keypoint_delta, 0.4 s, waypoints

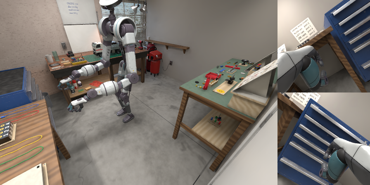R -948 767 1228, -35 90 -28, -69 -45 -57, 6, tips 24 40 133, 26 77 135, 8 54 93. L -620 771 826, -35 90 -28, 70 44 56, 6, tips 24 -39 133, 27 -77 135, 9 -54 93. Base. Camera 1474, 0 55 84, 100 0 0

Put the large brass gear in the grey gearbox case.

R520351514498499499498498499 L523349509497500499502499494 B500500500
